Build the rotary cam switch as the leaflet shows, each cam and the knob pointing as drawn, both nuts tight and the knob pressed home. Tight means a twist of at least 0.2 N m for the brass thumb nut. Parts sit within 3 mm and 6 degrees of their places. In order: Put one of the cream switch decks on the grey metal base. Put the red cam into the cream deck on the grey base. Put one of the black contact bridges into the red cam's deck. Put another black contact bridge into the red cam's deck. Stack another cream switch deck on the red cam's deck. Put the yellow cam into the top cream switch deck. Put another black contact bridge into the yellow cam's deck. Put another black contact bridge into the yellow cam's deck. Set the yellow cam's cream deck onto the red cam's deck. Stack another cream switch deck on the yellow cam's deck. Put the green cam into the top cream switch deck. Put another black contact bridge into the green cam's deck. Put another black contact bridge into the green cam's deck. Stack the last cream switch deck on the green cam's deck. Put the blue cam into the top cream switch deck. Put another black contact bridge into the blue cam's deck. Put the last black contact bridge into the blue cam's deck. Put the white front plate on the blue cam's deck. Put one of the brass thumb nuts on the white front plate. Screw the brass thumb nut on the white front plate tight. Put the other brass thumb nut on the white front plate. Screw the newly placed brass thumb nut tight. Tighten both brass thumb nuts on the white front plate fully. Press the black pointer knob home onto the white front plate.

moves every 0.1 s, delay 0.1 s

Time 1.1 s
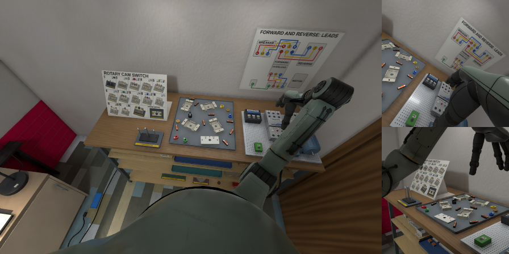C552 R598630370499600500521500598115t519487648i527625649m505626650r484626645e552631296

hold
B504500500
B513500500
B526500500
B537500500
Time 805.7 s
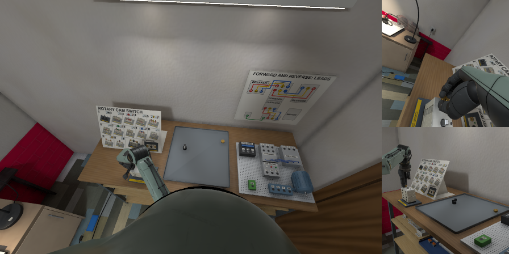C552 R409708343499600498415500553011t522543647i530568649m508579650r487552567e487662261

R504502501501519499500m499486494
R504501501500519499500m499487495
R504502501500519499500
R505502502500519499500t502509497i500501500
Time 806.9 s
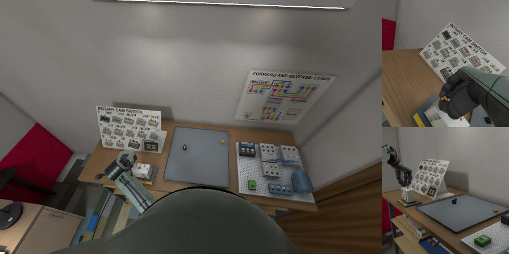C552 R408708343497600500484499599008t521545647i530568649m508577650r487552567e483662257

R504506498499518498500t498497501i500503501m500492498r500499502
R504506497499518498500m500493498r500498504
R505506497499518498500t500498500r500498504
R505507497498518498500r500499504
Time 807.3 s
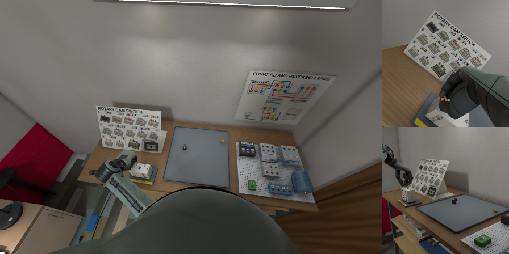C552 R408707344497600501511499599010t519543648i530567649m509577650r487551569e478661260

R504507497498517498500t501500500
R502507497498517498500t501502500i500499500m499496500
R502506497498517499500
R503506496498517499500t501503499m499495499
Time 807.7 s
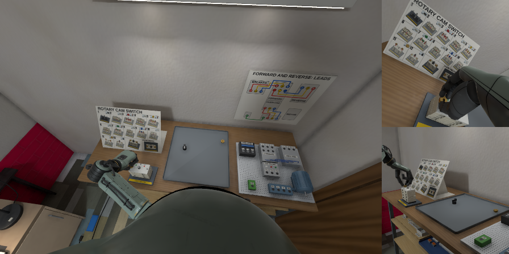C552 R409707344498600502536499593012t519542648i531569649m509577650r487550573e471659263

R503506497498516498500t501502499
R503506497498516498500
R504506497498516498500
R504506496498515499500
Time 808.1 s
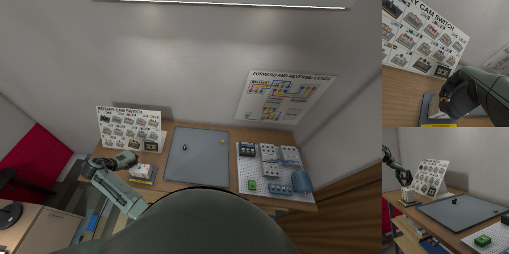C552 R409707344498600502558500582010t520543647i531567649m508577650r487550573e465656266

R504506495498515499500i499502501m500494498r500499501
R504506495498515498500t500500501
R505506495498514498500
R505506494498514499500i500504501
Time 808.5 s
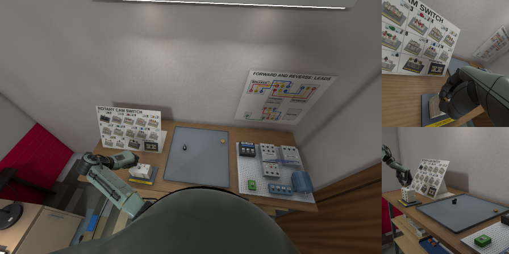C552 R408707344498600502574500567009t520543647i531566648m508578650r487549574e459653270

R505505494498514499500t501501500i500503501m500494499
R506506494498514498500t501501499m499493498
R505505493498514498500i500504501m499493498
R505505493498513499500
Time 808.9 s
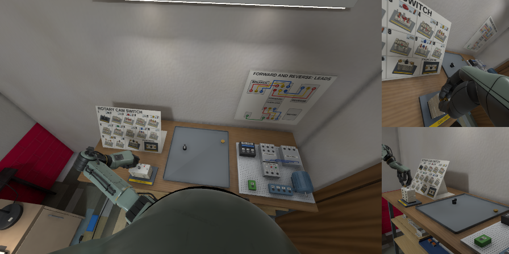C552 R408707344498600503586500551010t519542648i530564648m509579651r487549574e455650274

R506505493498509499500
hold
Rt500503499i500505502m500492498r500500499
Rt500504499r500501498
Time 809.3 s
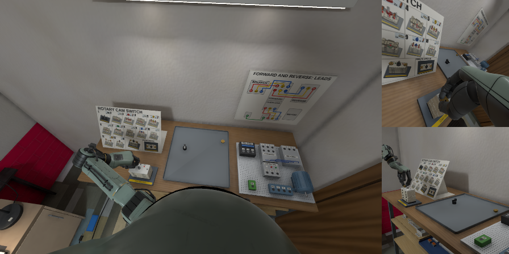C552 R409708344498600503591501540010t520542647i530563647m508580651r487549574e452647276

Rt500505499i500504502m500491498
Rt501506498m499491497r500501498
Rt501507498i500504501m499490497r500501498
Ri500503501
Rr500500498
hold
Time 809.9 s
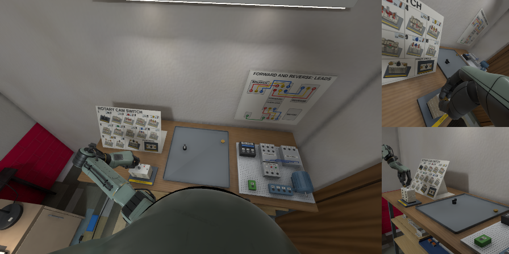C552 R409708344498600503592501540008t521544647i530562647m508579651r487551570e452647276

Rt500506498r500500499
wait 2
Rm499491497
Rt500502500i500501501m500496499
Rt500499500i500501500m501500500
Rm500501500
Rt500499500i500502500
Ri500502500m499501500
Rt499498500i500503501m500502500
Rt499492500i501510501m500505499r500499502
Rt498489501i502518503r500498506
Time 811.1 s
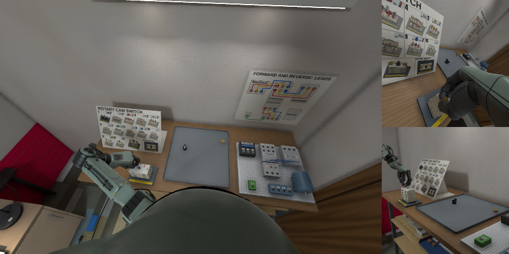C552 R409708344498600503592501540013t521541647i531563646m508583651r487551570e452647276

Rt498490501i500522503m500501499r500498507
R506503494t499495501i499524505m500498500r500499507
R508503495498498498500i499525505m500497500
R503500499499492500500i499508502m500497500r500500503
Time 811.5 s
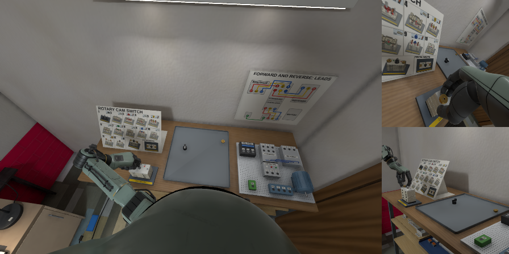C552 R409709343499600502591500540034t519532648i531585650m508583650r487548577e452648276

R501501500500489500500i500495500
R500502499500488500500i500490499
R500500499500487500500
R501500499500487500500i500495499m500499500
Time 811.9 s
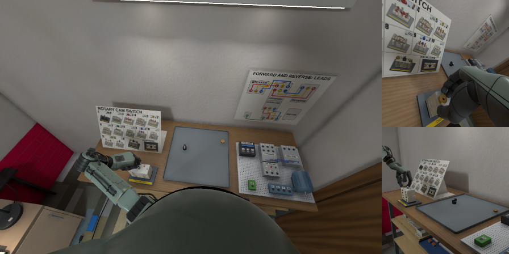C552 R410709343499600501582500558031t519531648i530582650m508581650r487548579e457652272

R501499500500487500500
R501499500500486500500i500499500
R500500500500486500500
R500501500501486500500
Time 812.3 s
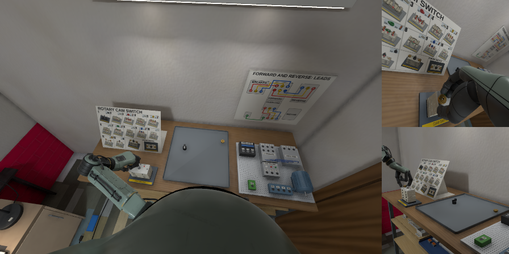C552 R410709343499600500570501572030t519531648i530580650m508581650r487548579e461654270

R500500500501485500500
R500500499500485501500
R501500499500485501500
R501500500500485500500
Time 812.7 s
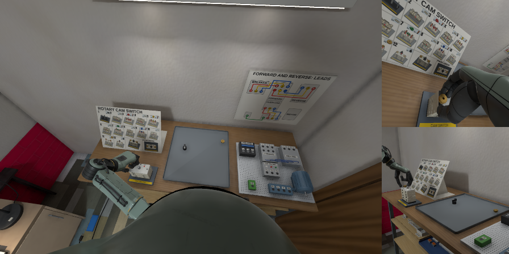C552 R409709343499600500552501586030t519532648i530580650m508581650r487548579e466657266

R501500500500484500500
R500500500500484500500
R500500499501484501500
R501500499501483501500
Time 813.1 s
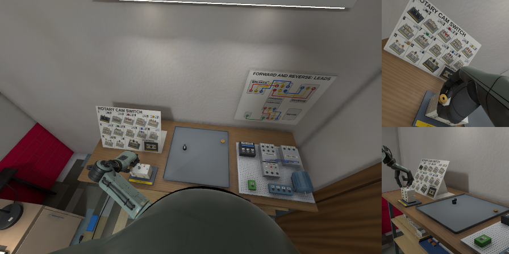C552 R410709343499600500529500596030t519532648i530580650m508581650r487548579e473660262

R501500500500483500500
R501499500500484500500
R500500500500483500500i501500500
R500500500500483501500
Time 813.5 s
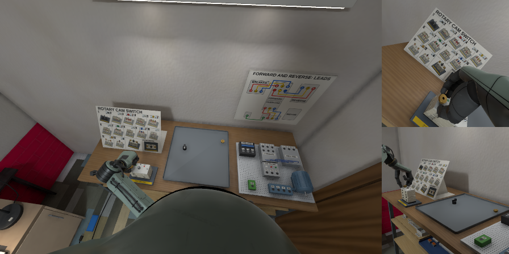C552 R410708343499600500503500600030t519532648i530581650m508581650r487548579e479661259

R501500500500483501500
R501500500500482500500
R501500500500482500500i499500500
R501500500500483501500
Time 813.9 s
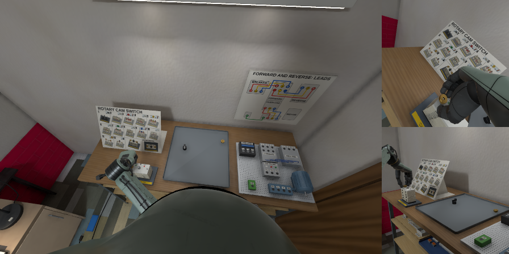C552 R409708343499600499476500597030t519532648i531581650m508581650r487548579e483663257

R501500500500483501500
R501500500500482500500
R501500500500482500500
R501500500500482500500
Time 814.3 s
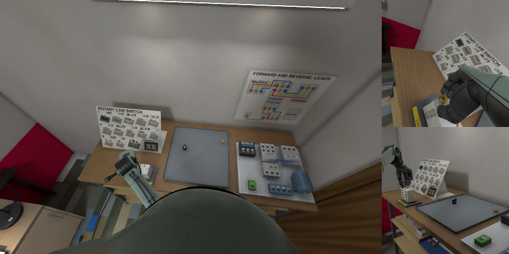C552 R410708343499600499450500587030t519532648i530581650m508581650r487548579e486663256

R500500500500482501500i501500500
R500500500500482501500
R501500500500482500500
R501500501500482500500
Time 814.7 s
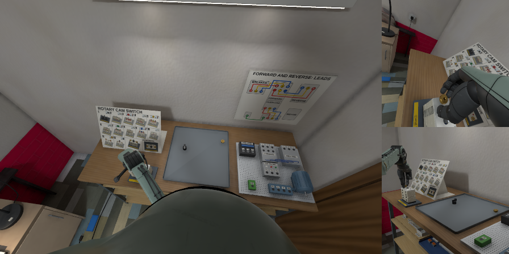C552 R410708343499600499428500569030t519532648i531581650m508581650r487548579e487663257

R500500501499481500500
R500499501499481500500i499500500
R501499501500482500500
R501500500500482500500
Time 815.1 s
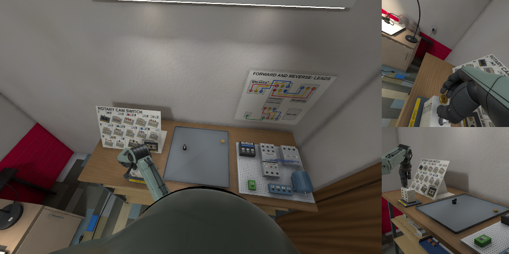C552 R410708343500600499411500546030t519532648i531581650m508581650r487548579e486662261

R500500500500482500500
R500500500499482500500
R500500501499482500500
R501500501500483500500
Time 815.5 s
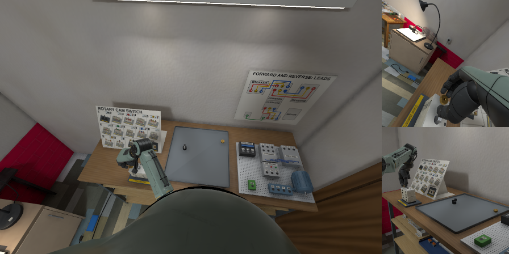C552 R409708343500600499402500519030t519532648i530581650m508581650r487548579e484661267

R501500500500483500500
R500500500499482500500
R500500500499482500500
R500500501500483500500
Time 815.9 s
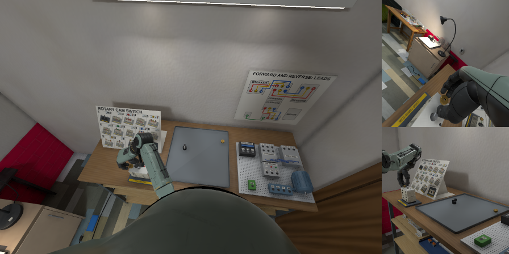C552 R409708343500600499400500491030t519532648i530581650m508581650r487548579e481658274

R500500501500483500500
R500500500500483499500
R500499500500483500500
R500499500499483500500
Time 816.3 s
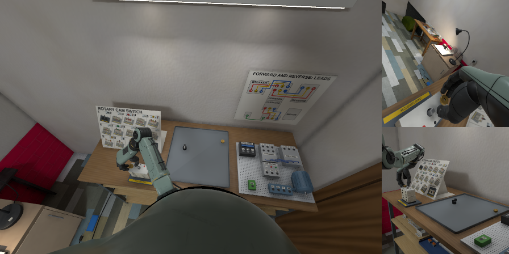C552 R409708343500600500407500462030t519532648i530581650m508581650r487548579e477654283

R500500501499484499500
R500500501500484500500
R500500500500484500500
R500500500500484500500
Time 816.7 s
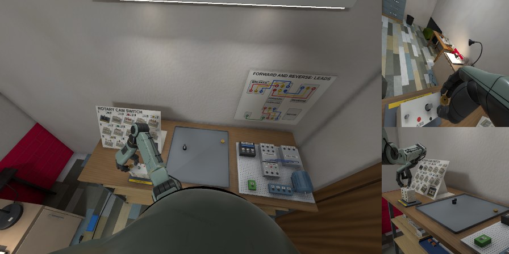C552 R409709343501600499420500440030t519532648i530581650m508581650r487548579e473650290

R500500500500485500500
R500500500500485499500
R500500500500485499500
R499500501500486500500
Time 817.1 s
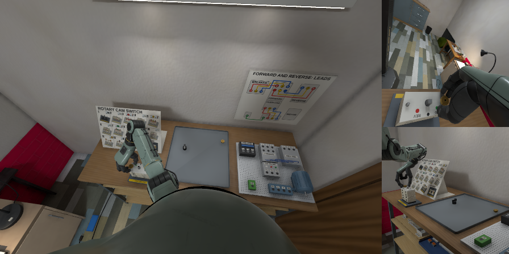C552 R409709343501600500434501425030t519532648i530581650m508581650r487548579e469647294

R499500501500486500500
R500500500500486500500
R500500500500486500500
R500500500500487499500
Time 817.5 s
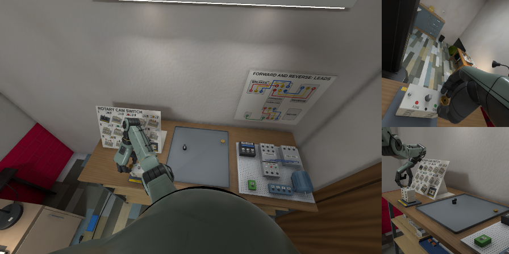C552 R409709343501600500455500411030t519532648i530581650m508581650r487548579e464641300

R500499500500487499500
R500500500500488500500
R500500500500488500500
R499499501500488500500
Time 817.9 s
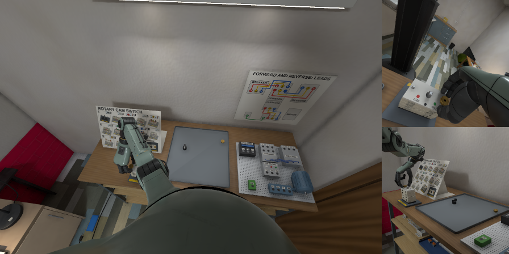C552 R409709343501600500470500405030t519532648i530581650m508581650r487548579e461637303

R499500500500492500500
R500500500
hold
hold
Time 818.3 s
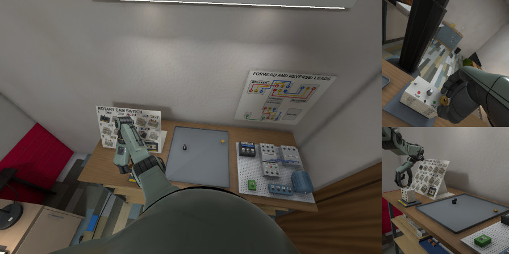C552 R409709343501600500480500402030t519532648i530581650m508581650r487548579e458634305

hold
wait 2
Rt500499500
hold
R499499501t500504500i500498500m500498500
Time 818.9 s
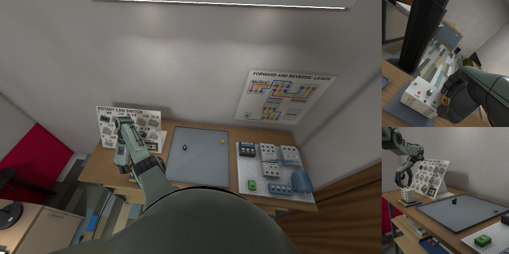C552 R409709343501600500479500402030t519531648i530581650m508581650r487548579e458634305

Rt500500501i500499500m500499500
Rt500503500i500496500m500496500
Rt500504500i500495500m500495500
Rt500505500
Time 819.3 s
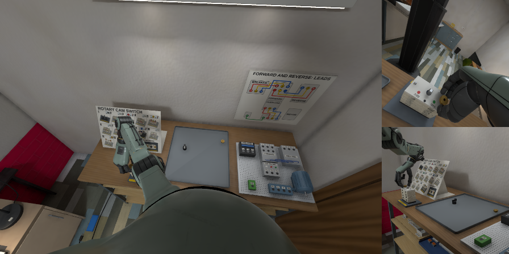C552 R409709343501600500479500402026t519533649i530578650m508578650r487548579e457634305

Rt500504500i500495500m500499500
Rt500504500i500495500m500501500
Rt500501500i500499500m500498500
Rt501508498i500498499m500494498r500500499
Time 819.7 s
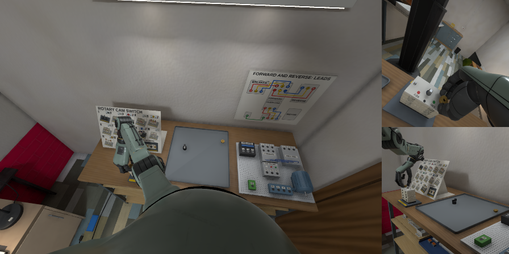C552 R409709343501600500479500402019t519537649i530574650m508577650r487548579e457634305

Rt501513496i499495498m499491497r500500496
Rt501512496m499493497
Ri499494498m500493497r500500496
Rt501511497r500500497
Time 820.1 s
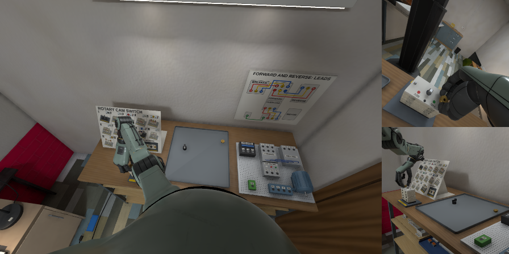C552 R409709343501600500479500402016t520539648i531573650m508575650r487548576e457634305

Rm500493498r500500497
Rr500501497
hold
Rr500501497
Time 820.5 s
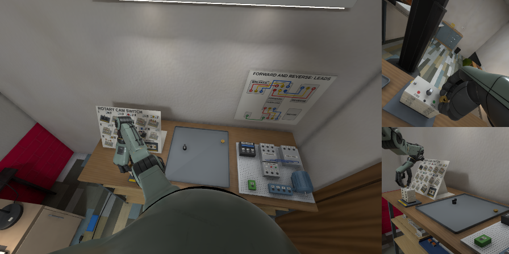C552 R409709343501600500479500402016t520539648i531573650m508574650r487549572e457634305

hold
Rr500501497
hold
hold
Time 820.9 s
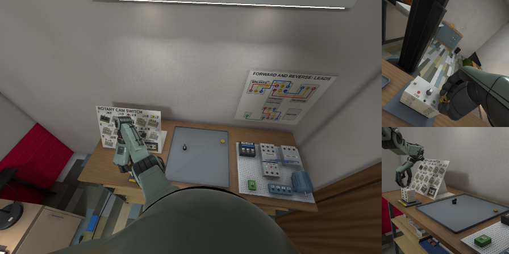C552 R409709343501600500479500402016t520539648i531573650m508574650r487550569e457634305

Rr500501499
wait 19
R501500500500504500500
R501500500500507500500
R501500500500509500500
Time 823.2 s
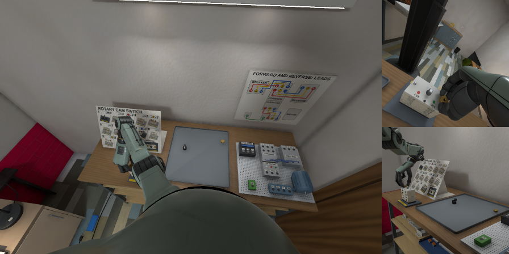C552 R409709343501600500477500403016t519539648i531573650m508574650r487551567e458634305

R500500500500509500500
R500500500500507500500t502512497m500492497
R500500500500505500500t503514496i499493498
R500500500500503500500t504516496m500491496
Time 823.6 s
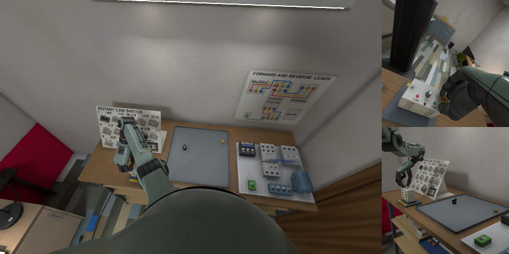C552 R409709343501600500465500406016t518539648i531572649m508575650r487551567e460637303

Rt504517495i498493498m500490496
Rt505517495
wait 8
Rt506517495
hold
hold
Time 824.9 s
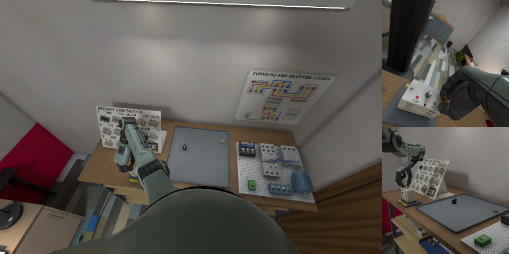C552 R409709343501600500463500407016t518539648i530572650m509574650r487551567e461638303

hold
hold
hold
hold
Rt507517495
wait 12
Rt508517495i498492498
hold
hold
hold
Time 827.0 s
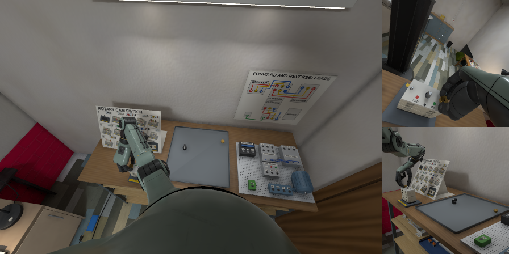C552 R409709343501600500464500407016t519539648i530572650m509574650r487551567e461638303

hold
hold
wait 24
R500500500500505500500
R501500500500508500500t509517495i499491497
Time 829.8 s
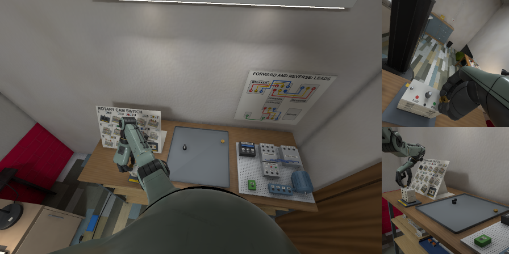C552 R409709343501600500463500407016t519539648i530572650m509574650r487551567e461638303

R501500500500509500500
R501500500500509500500
R501500500500508500500
R501500500500506500500
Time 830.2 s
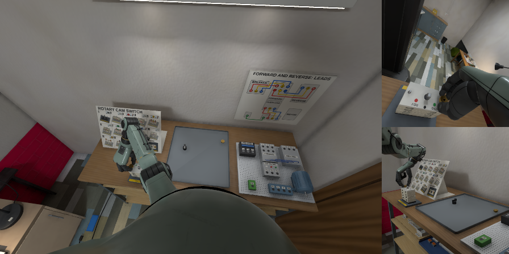C552 R409709344501600500452500412015t521539649i531572650m509574650r487551567e464640301

hold
hold
R501500500500501500500
hold
Rt506517495m499490496
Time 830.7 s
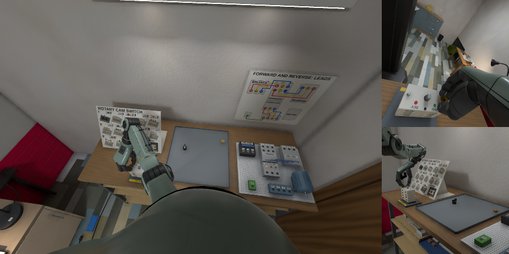C552 R409709344501600499448500415015t520539648i531572650m508574650r487551567e465642300

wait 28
Rt505517495i497491496
hold
hold
hold
hold
hold
hold
hold
hold
hold
hold
hold
hold
hold
hold
hold
hold
hold
hold
hold
hold
hold
hold
hold
hold
hold
hold
Rt506528490i498486495m499485493r500500501
Rt508537483i497481492m499480490
Rt508538483i497480492
Rt508538483i496479492m499479490r500500499
hold
hold
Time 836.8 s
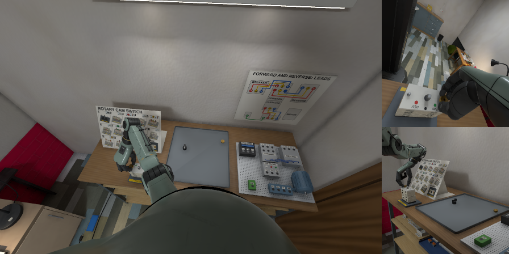C552 R409709344501600499448500415014t519540648i531572649m508574650r487551568e465642299

hold
hold
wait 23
R500500500500503500500
R500500500500506500500
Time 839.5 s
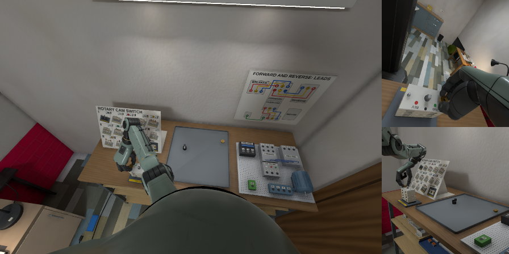C552 R409709344501600499447500415014t519540648i530572650m508574650r487551567e465642300

R500500500500508500500
R500500500500507500500
R500500500500505500500
R500500501500504500500
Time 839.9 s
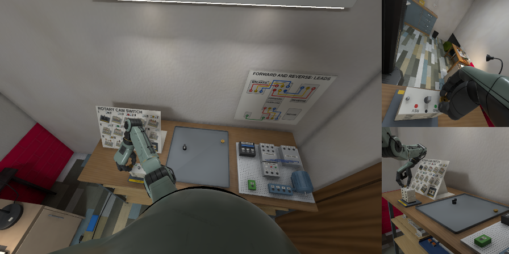C552 R409709343501600499439500421014t519540648i530572650m508574650r487551567e467644297

hold
hold
hold
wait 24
R500500500500504500500
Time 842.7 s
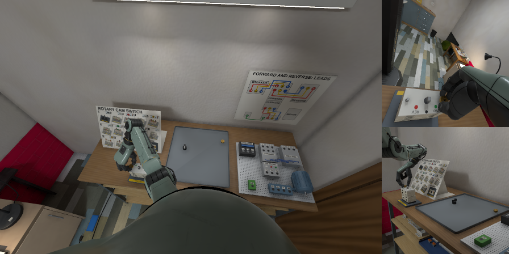C552 R409709344501600499438500422014t519540648i530572650m508574650r487551567e467644297

R500500500500507500500
R500500501501507500500
R500500501501507500500
R500500501500506500500
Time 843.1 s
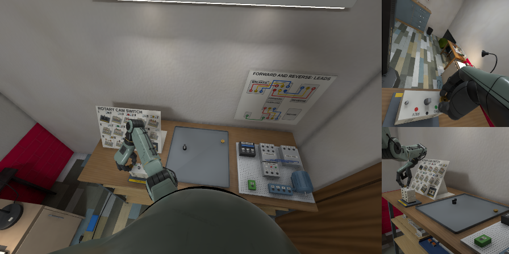C552 R409709344501600499433500426014t519540648i530572650m508574650r487551567e468646296

hold
hold
hold
hold
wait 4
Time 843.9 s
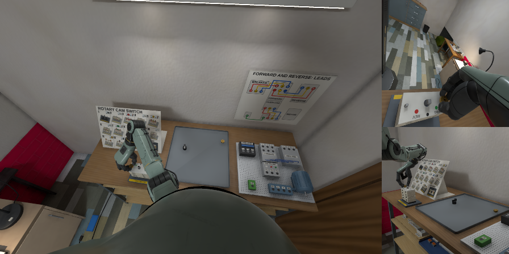C552 R409709344501600499429500429014t519540648i530572650m508574650r487551567e469647295

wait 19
Rt507533487i497482493m499482492
Rt503514496i499492498m500492497
Rt500499500i500501500m501500500
Rm501500500
R500500500500501500500t500499500m500500499
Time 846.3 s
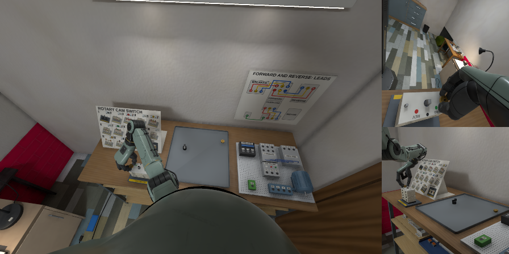C552 R409709344501600499429500430017t519538649i531573650m508575650r487551567e469647295

R500500500i499500500m499500500
Rt500498500i499502500m499502500
Rt501494500i499506500m500506500r500499502
Rt501492500i500508499m501507499r500499506
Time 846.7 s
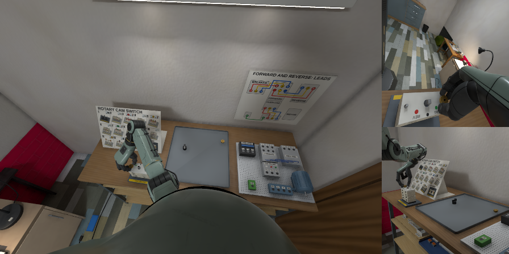C552 R409709344501600499428500430020t518537649i530575650m507577650r487551567e470647294

Rt501495500i500507499m501504499r500497508
Rt500499500i501502500m501500500r500498508
Rt500501500r500499506
Ri501498500r500500504
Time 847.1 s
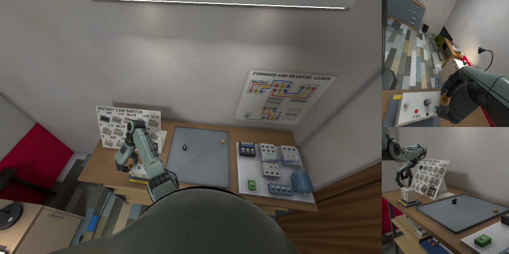C552 R409709344501600499428500430033t519531649i530583649m508582650r487548575e470647294

hold
Ri500499500
Rr500500501
R500496500
R501491500
